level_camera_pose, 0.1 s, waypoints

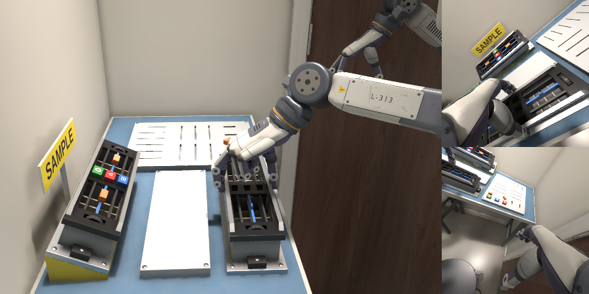R 360 333 1071, 9 98 -18, -97 13 20, 96, tips 15 -12 123, 21 106 124, 4 106 125, -13 107 122, -28 104 102. L 54 412 693, 0 100 0, 100 0 6, 82, tips 15 2 125, 24 -95 126, 7 -95 125, -10 -43 56, -22 -42 51. Base. Camera 470, 0 44 90, 100 -1 0
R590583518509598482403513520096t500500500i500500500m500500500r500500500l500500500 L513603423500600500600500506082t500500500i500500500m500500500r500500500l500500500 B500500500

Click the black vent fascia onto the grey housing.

R590583518509598481403513521096 L514604423500600500600500506068t501472500i499516501m499515499
